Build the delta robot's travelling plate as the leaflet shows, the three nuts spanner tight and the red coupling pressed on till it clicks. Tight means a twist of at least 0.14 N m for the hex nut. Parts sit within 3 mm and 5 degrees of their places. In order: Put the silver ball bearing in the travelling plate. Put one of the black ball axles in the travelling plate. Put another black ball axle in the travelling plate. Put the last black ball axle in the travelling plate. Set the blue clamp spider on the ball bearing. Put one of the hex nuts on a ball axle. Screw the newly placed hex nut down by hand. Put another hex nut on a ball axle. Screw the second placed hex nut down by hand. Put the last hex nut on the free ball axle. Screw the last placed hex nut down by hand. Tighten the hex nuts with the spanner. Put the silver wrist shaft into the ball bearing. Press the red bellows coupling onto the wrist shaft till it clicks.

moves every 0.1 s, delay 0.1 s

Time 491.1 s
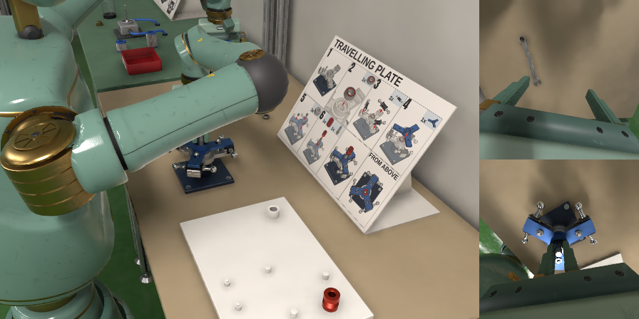C533 R478639476498600501599502512016e508572412 L486628562502600502400502491110e413568558

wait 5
R500501500
R500503500
R500505500
hold
hold
R500504500
hold
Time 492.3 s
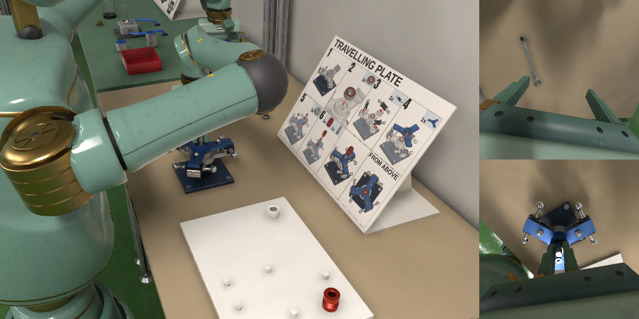C533 R478639476498600501599502512016e508572412 L486628561502600502400502491110e414568558

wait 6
R500500500
hold
hold
hold
R500499500
hold
hold
hold
R500500500500500500520
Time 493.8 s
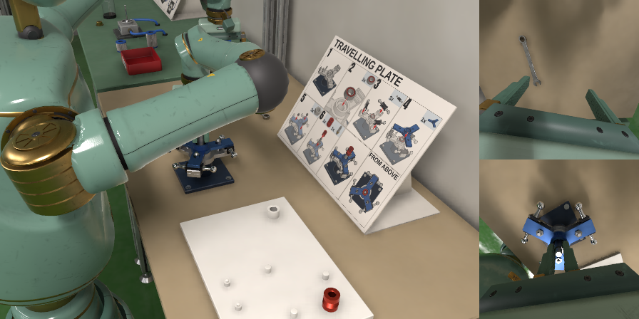C533 R478639476498600501599502512016e508572412 L486627562502600502400502491110e413568558

hold
hold
R499499499
hold
hold
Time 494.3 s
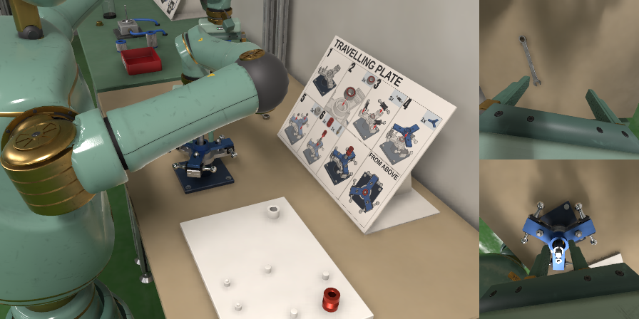C533 R478639476498600501599502512036e508572412 L486628562502600502400502491110e413568558

hold
R500495500500500499504
R499488500
R499479499
R501473497501500500500
R508475488
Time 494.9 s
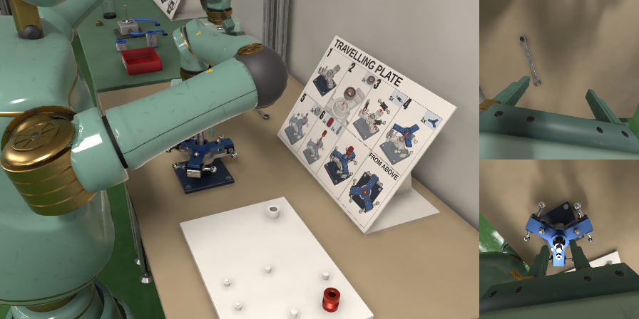C533 R478634476499600501599501512040e508569412 L486628562502600502400502491110e413568558

R514484478
R519494469
R522500464499500500504
R523502462
R523502462
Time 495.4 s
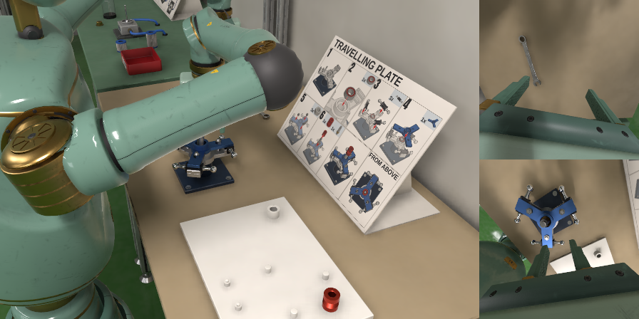C533 R486627464499600502599501512044e512564397 L486628562502600501400502491110e413568558

R523502462
R523503463
R523503462
R523502462
R523501462
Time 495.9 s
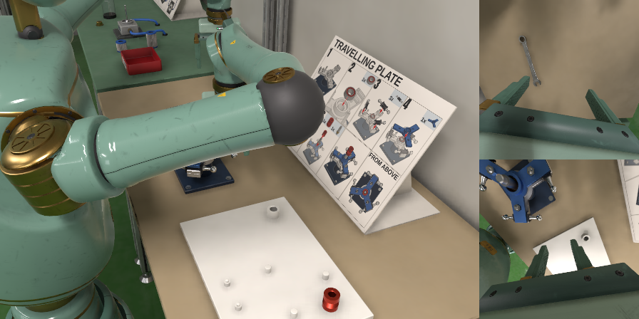C533 R499629444499600502599501512044e516565375 L486628562502600501400502491110e413568558

R524501463
R524502462
R523502462500500500504
R523503463
R523503464
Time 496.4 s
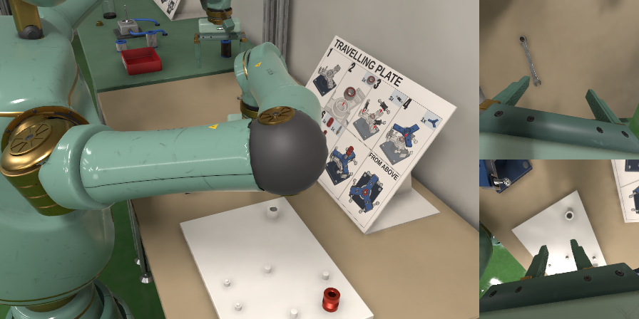C533 R511630424498600502599501512048e513567352 L486628562502600501400502491110e413568558

R523503463499500499500
R523503463
R523506464
R522510464499500500503
R522514464
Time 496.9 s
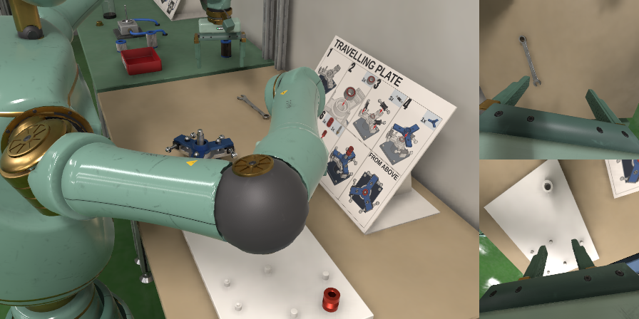C533 R524632405499600502599501512048e506570335 L486627561502600501400502491110e413568558

R521515464500500500495
R521515464
R521515465
R518516469
R515517475
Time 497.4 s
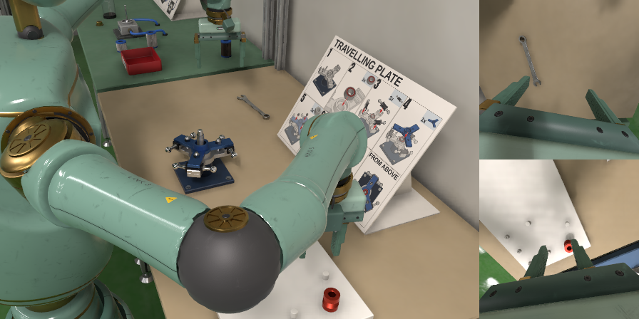C533 R535640386498600502599502513046e499576324 L486627561502600502400502491110e413568558

R510519484
R505520491
R502517497
R500513499
R500507500
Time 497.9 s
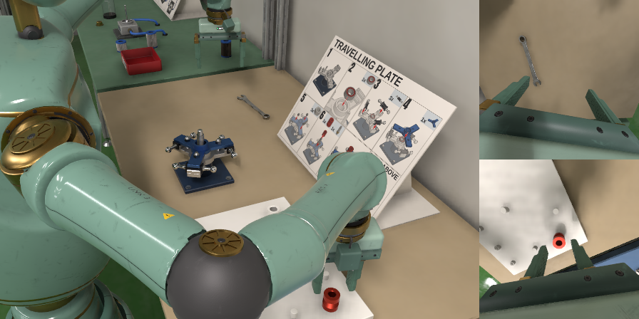C533 R540651378498600502599502513046e498581322 L486628561502600502400502491110e413568558

hold
hold
hold
hold
R499503500500500500496
R499506500
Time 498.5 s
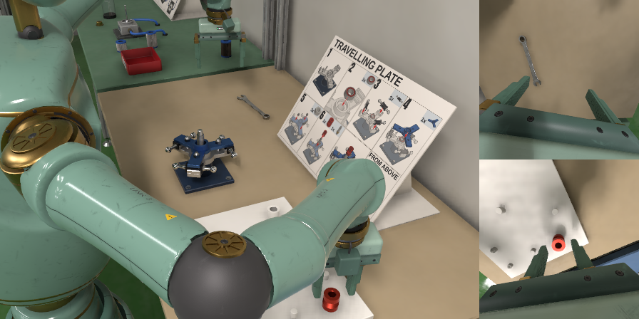C533 R540652378499600502599501513042e498581322 L486628561502600502400502491110e413568558

R499509500
R499510500
R499510500
R499509499
R499506499
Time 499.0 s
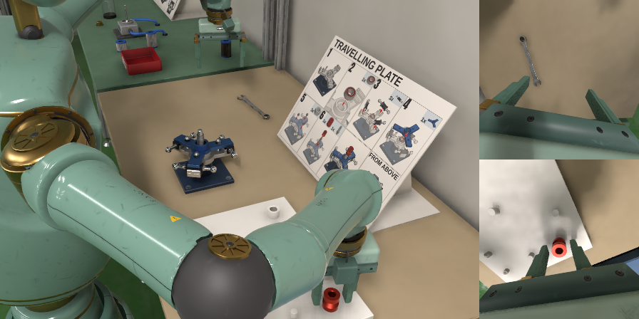C533 R540657378498600501599502513042e498582322 L486628561502600502400502491110e413568558

R500504500
R500502500
hold
hold
R499500500500500499460
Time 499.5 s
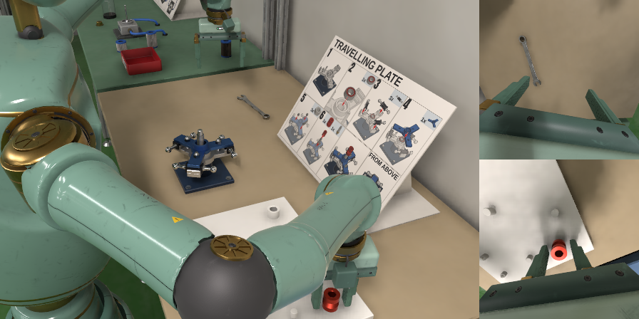C533 R540659378498600501599501513042e499583322 L486628561502600502400502491110e413568558

R499500500500500499460
R499499500500500500473
hold
hold
hold
R500492500e500494500
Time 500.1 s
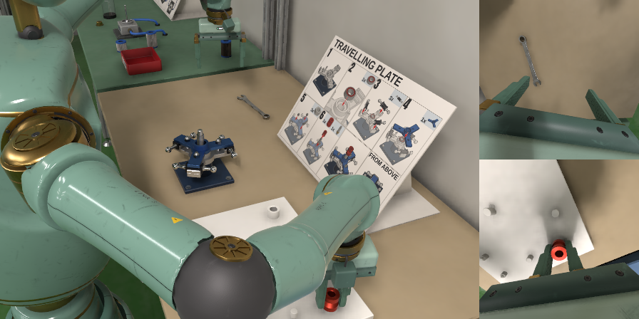C533 R540659378499600501599501513025e499583322 L486628561502600502400502491110e413568558

R500483500
R499473501
R497467503
R493465509
R489467517
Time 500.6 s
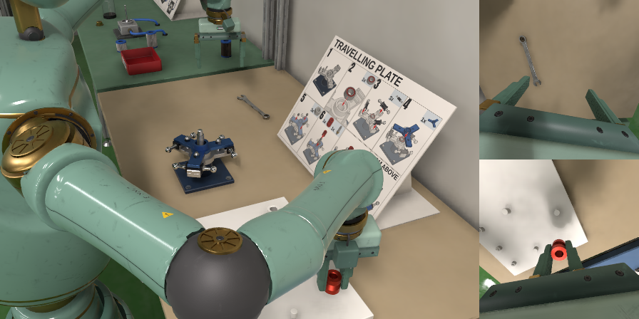C533 R538645380499600502599501512025e497579321 L486627561502600502400502491110e413568558

R485469525
R481472530
R479473533500500501500
R479474534
R478479535
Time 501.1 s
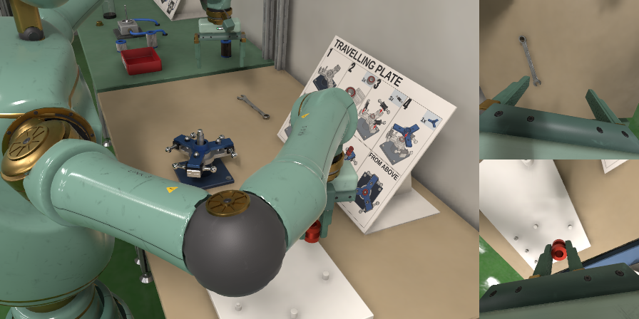C533 R529630396499600501599501512025e502571329 L486628561502600502400502491110e413568558

R478485536
R476491537e514488528
R476496538
R475498539
R475500539
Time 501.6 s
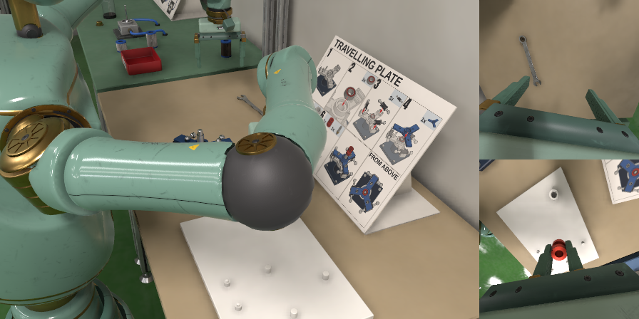C533 R518626413499600501599501512025e508566341 L486627561502600502400502491110e414567557

R475499540
R474499540
R474499540
R475499539
R476498538
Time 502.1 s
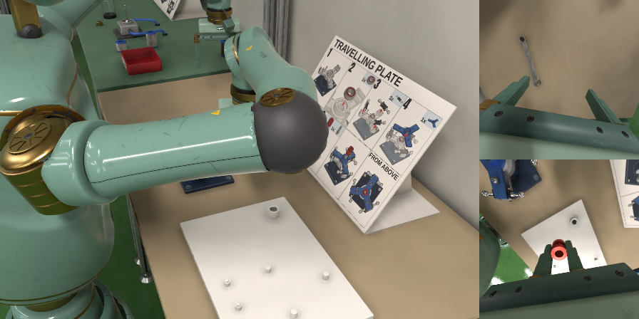C533 R503625436499600501599501513025e515564366 L486628562502600502400502491110e414567557

R475498539
R474499539
R475499539
R476499539
R475499538
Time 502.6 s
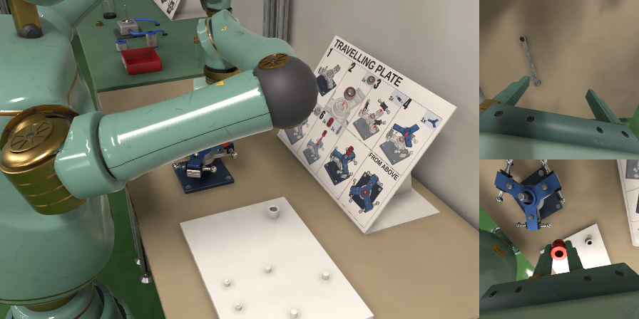C533 R491624455498600501599501512025e515564385 L486628562502600502400502491110e414567557

R476501536
R479503534
R484505528
R487507523
R490507516
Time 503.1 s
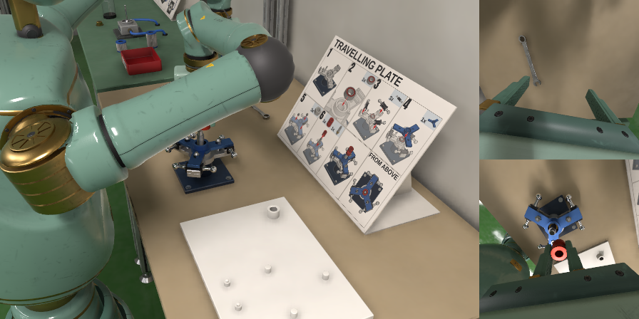C533 R481626472498600501599502512025e509564406 L486628562502600502400502491110e414567557

R493507511500500500500
R497504505
R499501502
hold
hold
hold
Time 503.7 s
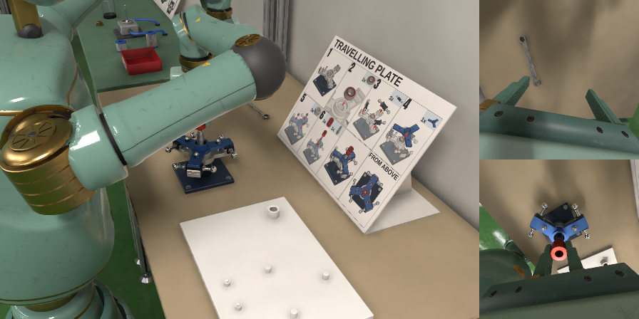C533 R478629477498600501599502513025e507566411 L486628562502600502400502491110e414567557

R500501499
R500502499
R499502499
R499502499
R499502500
R500502500
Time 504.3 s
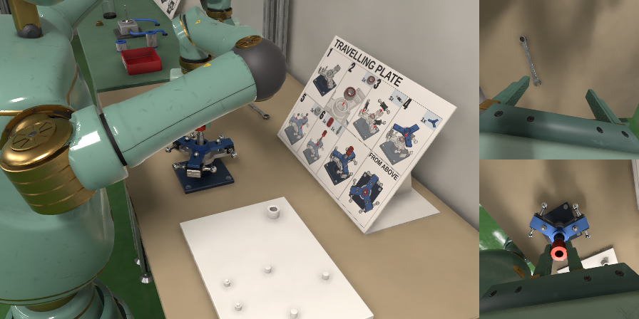C533 R478630476498600501599502513025e507567411 L486628562502600502400502491110e414567558

hold
R500501499
hold
R500501500
R500502500
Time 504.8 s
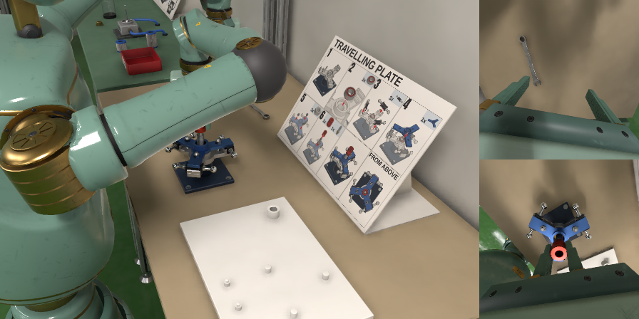C533 R478631476498600501599502513025e507567411 L486628562502600502400502491110e414567558

hold
R499502499
hold
R500502500
R500502500
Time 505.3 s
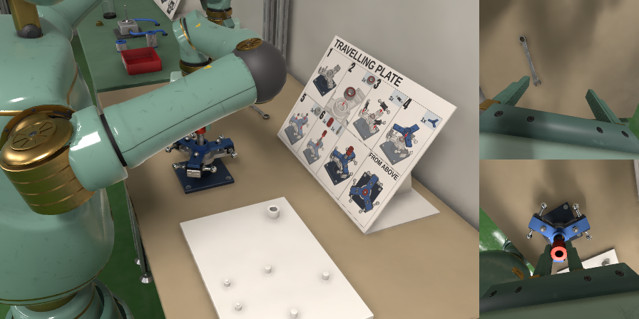C533 R478631476498600501599502512025e507568411 L486628561502600502400502491110e414567558

R500499500
hold
hold
R499499499
hold
hold
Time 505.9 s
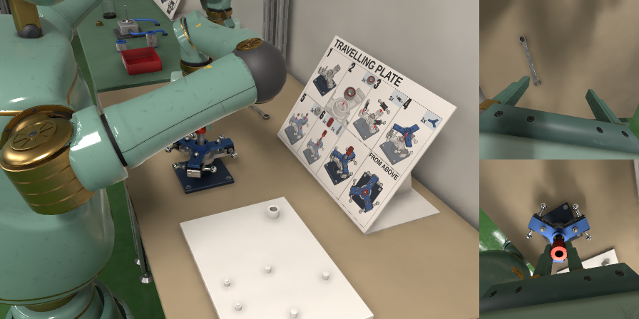C533 R478631476498600501599502513025e507568411 L486628562502600502400502491110e414567557

hold
R499502500
R499505500
R500507500
R500507500
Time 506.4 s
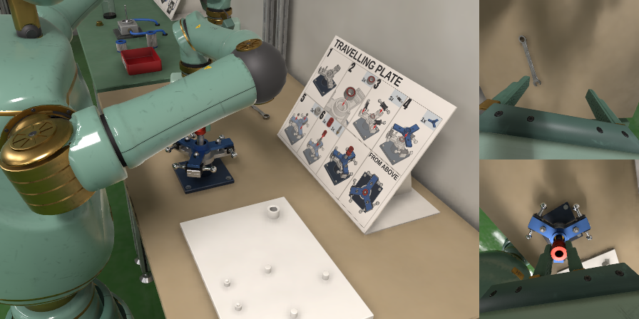C533 R478632476498600501599501512025e507568412 L486627561502600502400502491110e414567557

R500507500
R500508500
R500507500
R500506500
R500507500
R500508500
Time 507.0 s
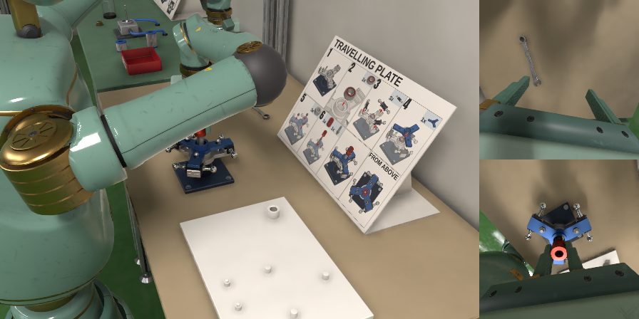C533 R478633476498600501599501512025e507569412 L486627561502600502400502491110e414567558

R500509500
hold
hold
R500510500
hold
R500509500
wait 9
R500508500
hold
R500507500
hold
hold
hold
hold
hold
R500505500
R500504500
R500502500
R500501500
hold
hold
hold
hold
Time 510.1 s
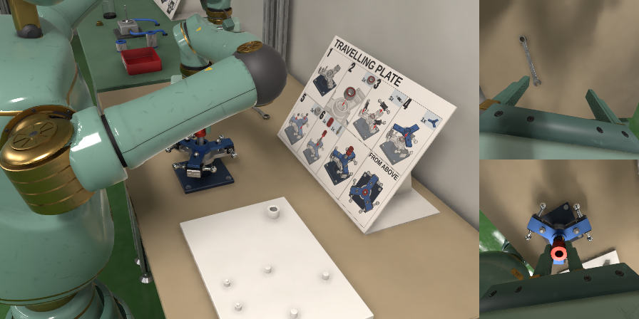C533 R478633476498600501599502513025e507569412 L486627562502600502400502491110e413567558

hold
hold
hold
R500500500
R500499499
hold
R499498499
hold
R500498500
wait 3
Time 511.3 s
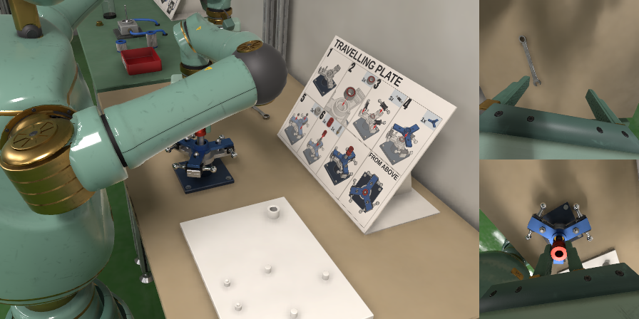C533 R478633476498600501599502513025e507569412 L486628562502600502400502491110e413567558

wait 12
R499500499
R500501500
R500501500
R500501500
hold
R500501499
hold
hold
hold
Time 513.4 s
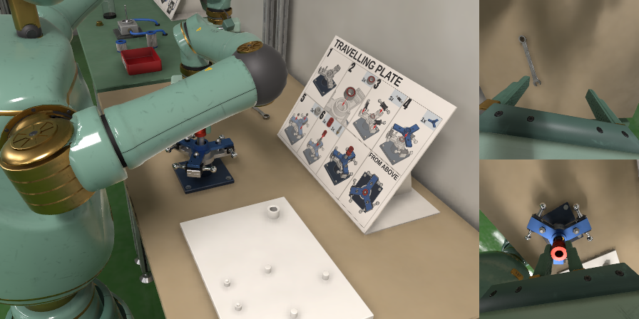C533 R478633476498600501599502513025e508569412 L486628562502600502400502491110e414567558

hold
hold
R500501499500500500524
hold
hold
R499500500
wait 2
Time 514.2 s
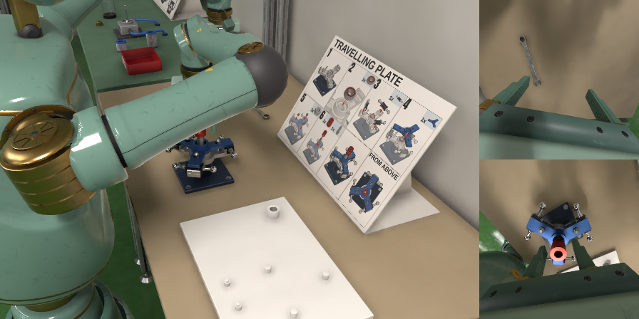C533 R478634476498600501599502513049e508569412 L486628562502600502400502491110e414567557

hold
R500493500500500500504
R500485500500500500511
R499477499
R500472498500500500508
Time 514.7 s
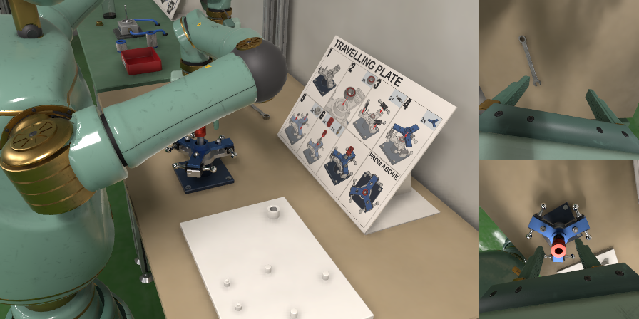C533 R478630476498600501599502513060e507568411 L486628562502600502400502491110e414567557

R502471493
R504475486500500500506
R506484476
R509491468500500500507
R511495464
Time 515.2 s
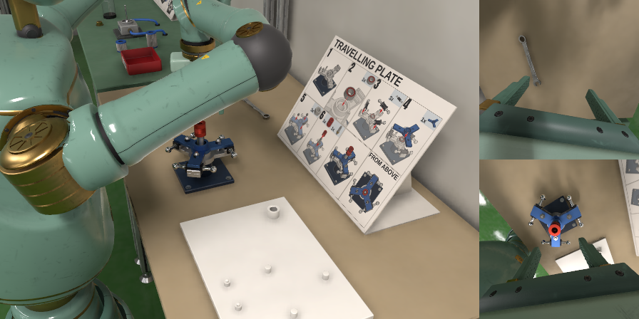C533 R480618469498600501599502513081e508560405 L486628562502600501400502491110e414567557

R512497462499500500506
R512497462
R511497462499500500506
R511497462
R512497462500501500506
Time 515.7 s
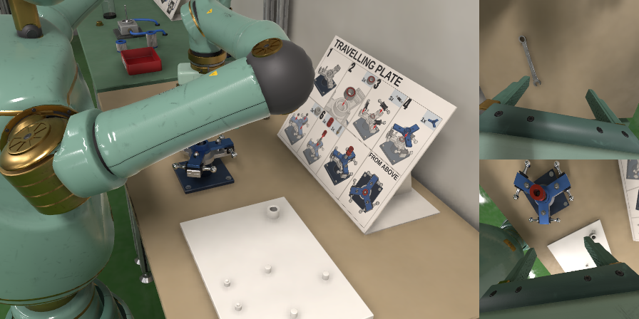C533 R487616449498600501599501513093e513559385 L486628562502600501400502491110e413567558

R512496462
R511496463499500500506
R510497465
R509497468499500500503
R508497472
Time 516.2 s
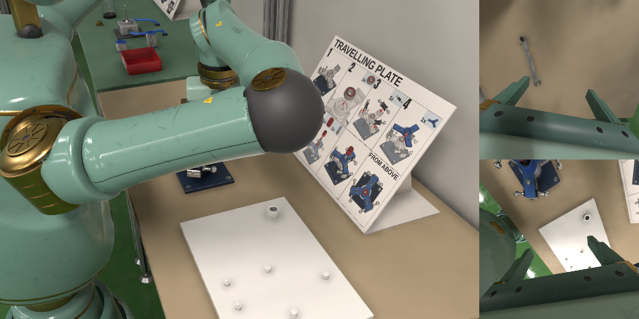C533 R493614430498600502599501512108e513559363 L486628561502600501400502491110e413567558

R507498477
R505498483
R503498488
R502499493
hold
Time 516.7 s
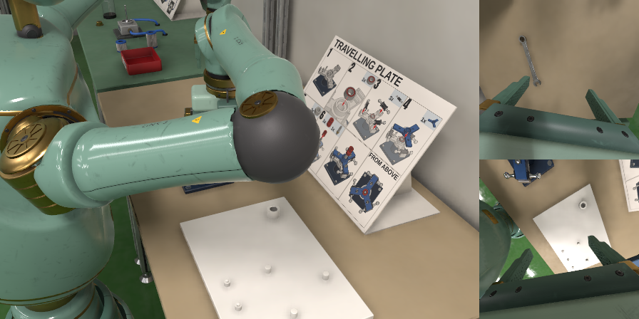C533 R496613421498600501599502512108e510560351 L486628561502600502400502491110e414567558

hold
hold
hold
hold
hold
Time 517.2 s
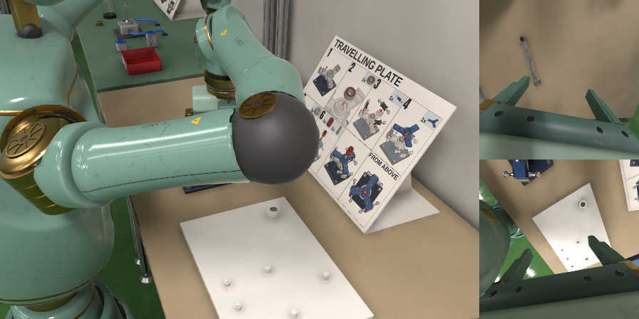C533 R496614420498600501599502512108e510560350 L486628561502600502400502491110e414567558

hold
hold
hold
hold
hold
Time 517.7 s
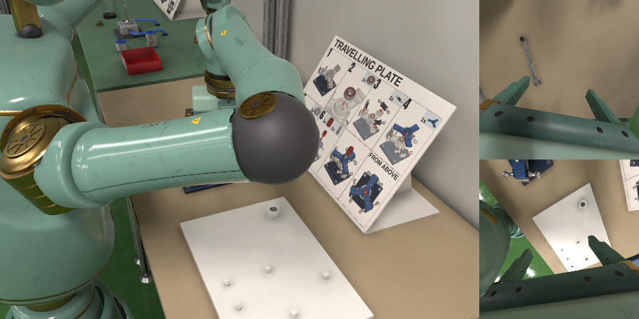C533 R496614420498600501599502512108e510560350 L486628561502600502400502491110e414567557

done
